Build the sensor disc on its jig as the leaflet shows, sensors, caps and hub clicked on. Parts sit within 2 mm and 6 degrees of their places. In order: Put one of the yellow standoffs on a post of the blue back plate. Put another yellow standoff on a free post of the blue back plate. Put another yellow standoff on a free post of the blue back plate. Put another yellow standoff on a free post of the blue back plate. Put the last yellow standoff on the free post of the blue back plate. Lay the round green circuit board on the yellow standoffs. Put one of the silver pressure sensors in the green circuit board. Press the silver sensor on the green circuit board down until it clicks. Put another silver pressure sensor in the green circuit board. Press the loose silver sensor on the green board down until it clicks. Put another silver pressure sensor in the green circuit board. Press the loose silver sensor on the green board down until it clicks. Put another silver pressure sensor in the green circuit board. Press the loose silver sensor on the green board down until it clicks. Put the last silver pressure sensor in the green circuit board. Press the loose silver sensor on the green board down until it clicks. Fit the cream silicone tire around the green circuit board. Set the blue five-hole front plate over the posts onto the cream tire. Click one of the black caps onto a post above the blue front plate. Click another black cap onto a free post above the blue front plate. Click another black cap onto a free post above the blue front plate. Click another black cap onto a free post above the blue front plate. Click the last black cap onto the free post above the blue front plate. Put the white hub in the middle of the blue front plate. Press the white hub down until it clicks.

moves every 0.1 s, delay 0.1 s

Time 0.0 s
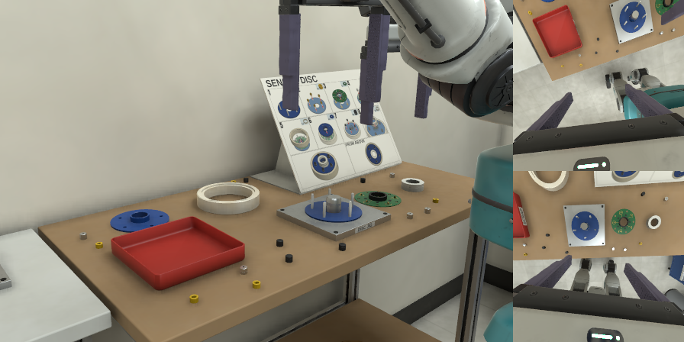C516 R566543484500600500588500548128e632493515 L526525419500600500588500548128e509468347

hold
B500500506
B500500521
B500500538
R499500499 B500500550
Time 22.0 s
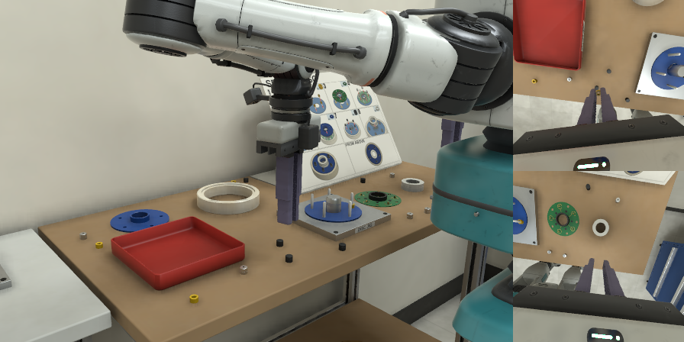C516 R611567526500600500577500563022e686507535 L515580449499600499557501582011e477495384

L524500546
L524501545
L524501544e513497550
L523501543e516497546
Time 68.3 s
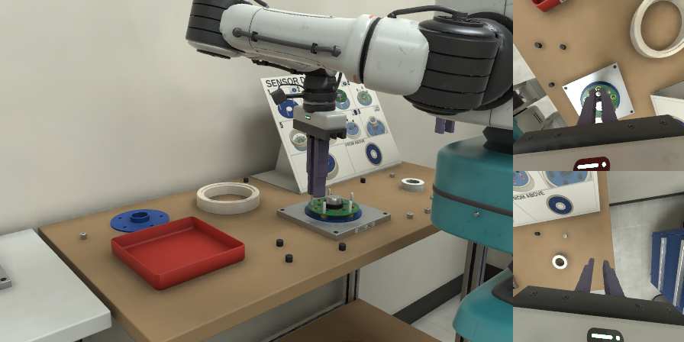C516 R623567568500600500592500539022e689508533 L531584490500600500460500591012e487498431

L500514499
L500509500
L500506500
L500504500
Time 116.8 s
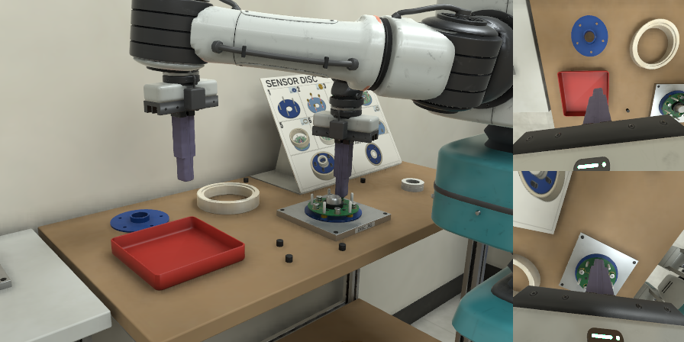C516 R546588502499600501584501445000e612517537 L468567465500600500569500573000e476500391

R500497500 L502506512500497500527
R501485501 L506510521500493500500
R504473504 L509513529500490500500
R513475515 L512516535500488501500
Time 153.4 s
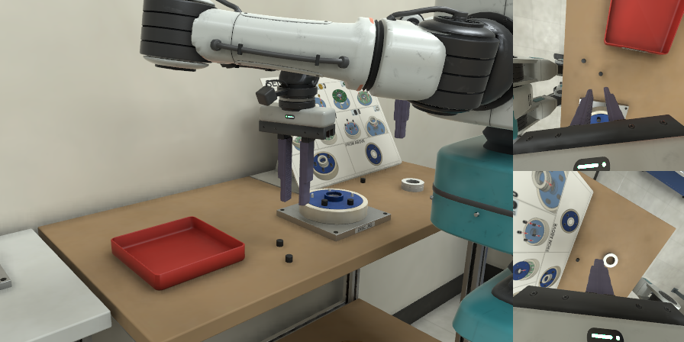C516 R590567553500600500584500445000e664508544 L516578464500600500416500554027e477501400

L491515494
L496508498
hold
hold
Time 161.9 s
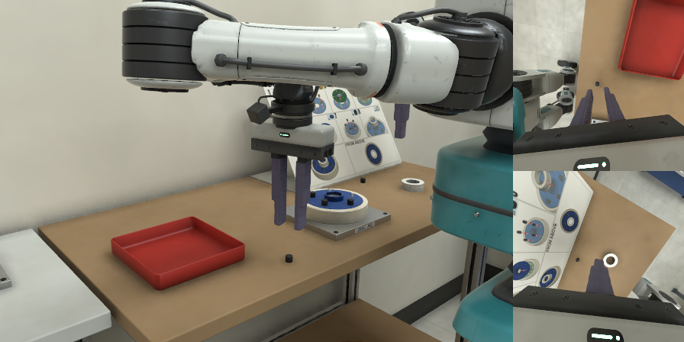C516 R590567553500600500584500445000e664508544 L514582445500600501416499554027e477504380

hold
L500500500
hold
L500502500
L501509500
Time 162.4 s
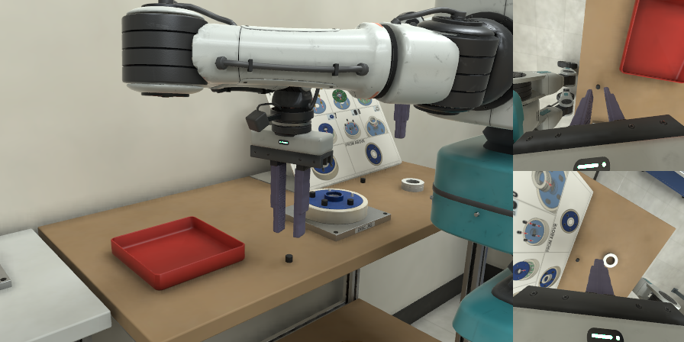C516 R590567553500600500584500445000e664508544 L514584444500600500416500554027e477505380

L501517500e499503503
L500523499
L500523500
L501518500
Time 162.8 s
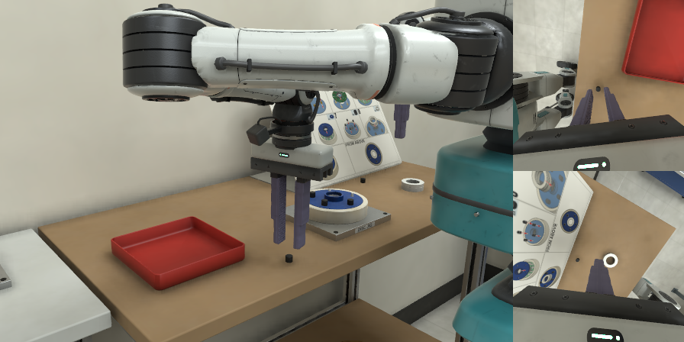C516 R590567553500600500584500445000e664508544 L514591444500600500416500554027e476507381

L500512500
L500506500
hold
L500500500
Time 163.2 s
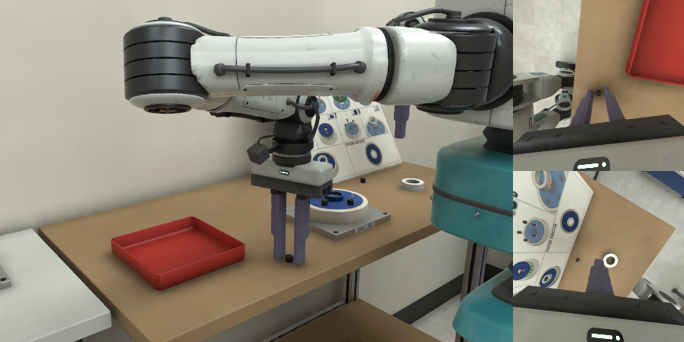C516 R590567553500600500584500445000e664508544 L514596444500600500416500554027e476510382

hold
hold
hold
L500500500500500500473
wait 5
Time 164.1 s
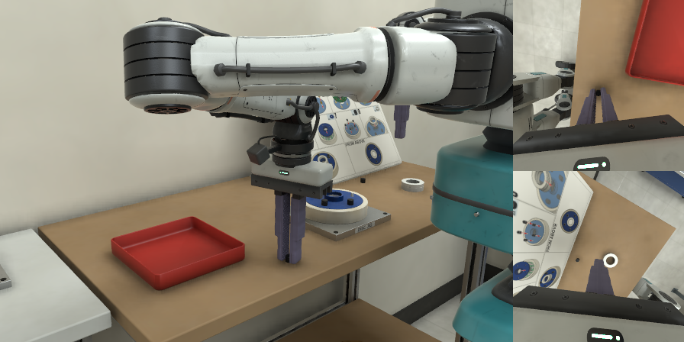C516 R590567553500600500584500445000e664508544 L514596444500600500416500554012e476510382

L500496500
L500489500
L501479501
L502469503
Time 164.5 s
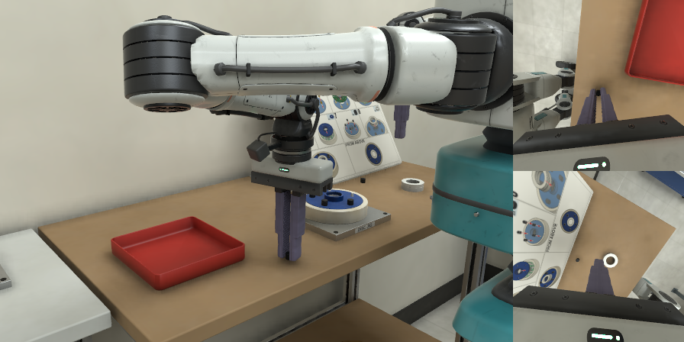C516 R590567553500600500584500445000e664508544 L514594444500600500416500554012e476509382

L507466511
L515471522e499482533
L522481533
L527491540
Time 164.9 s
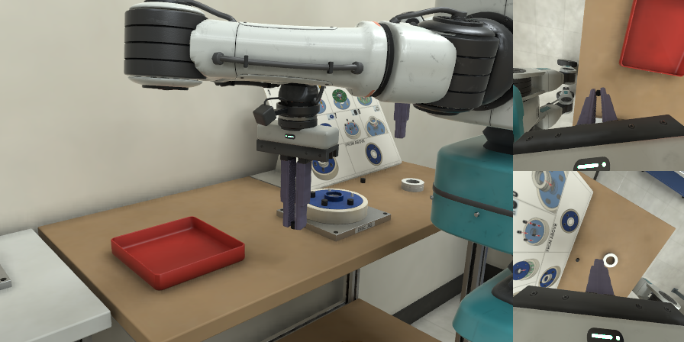C516 R590567553500600500584500445000e664508544 L517581449499600500416499554012e476503388

L530498544
L530500544
L530500544e517497554
L530500545e520496550
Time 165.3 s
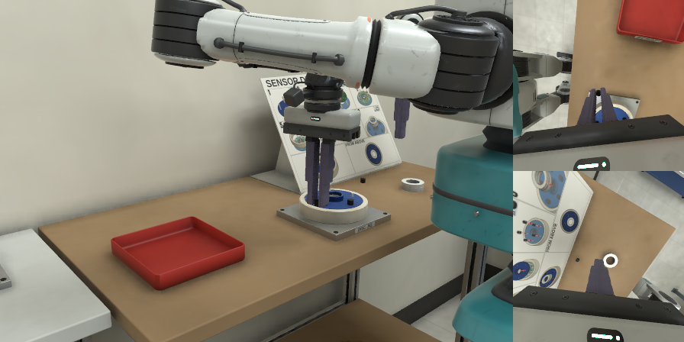C516 R590567553500600500584500445000e664508544 L528579465499600499416500554012e479500414

L530500545
L530501544
L527502541
L523503535
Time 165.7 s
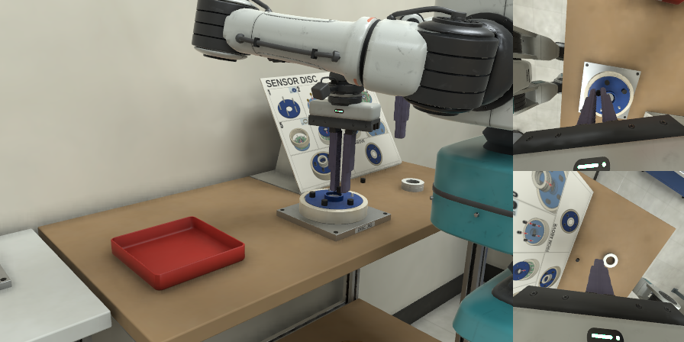C516 R590567553500600500584500445000e664508544 L543579487499600499416500554012e490500436

L516504525
L508505513
L502503505
L500501501
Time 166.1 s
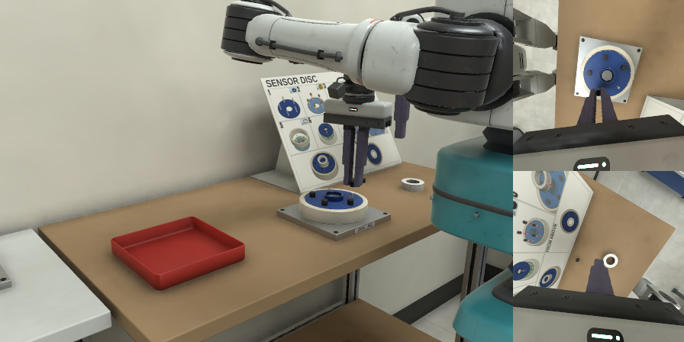C516 R590567553500600500584500445000e664508544 L551580497499600499416500554012e498502446

hold
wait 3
L499501500
hold
L499500500
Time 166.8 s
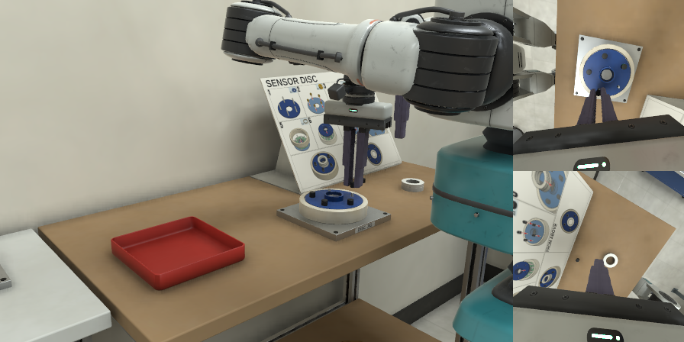C516 R590567553500600500584500445000e664508544 L551581498500600500416500554012e498502446

hold
hold
L500502500
L500504500
L500505500
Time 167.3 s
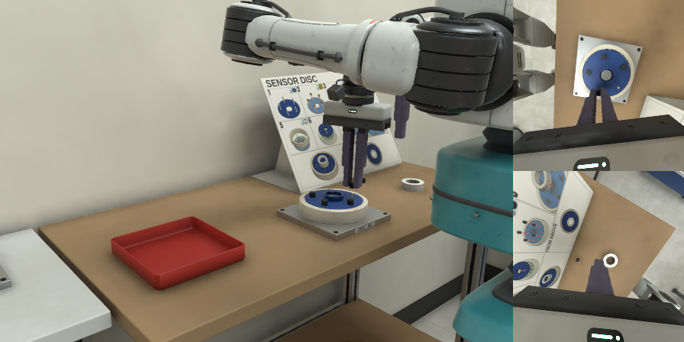C516 R590567553500600500584500445000e664508544 L551581498500600500416500554012e498502446

L500505500
L501507500
L501508500
L500507500
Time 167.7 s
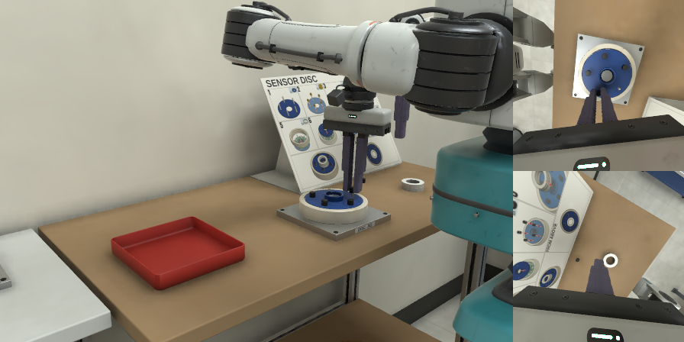C516 R590567553500600500584500445000e664508544 L551584498500600500416500554012e498503446

L500505500
L500503500
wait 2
L500504500
L500505500
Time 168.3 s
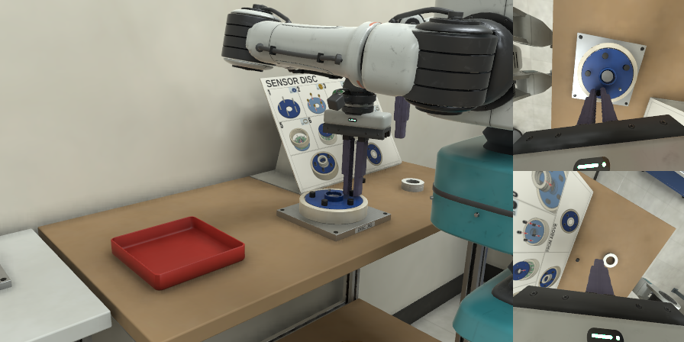C516 R590567553500600500584500445000e664508544 L551585498500600500416500554012e498504446

L500506500
L500506500
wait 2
L500504500
L500501500500500500510
hold
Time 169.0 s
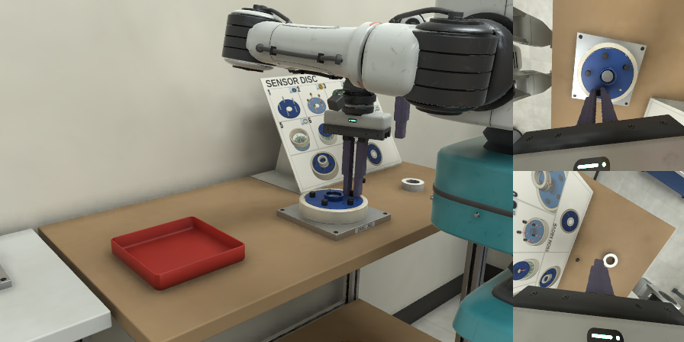C516 R590567553500600500584500445000e664508544 L551586498500600500416500554012e498505446

hold
hold
hold
hold
R498502500500498500500 L500492500
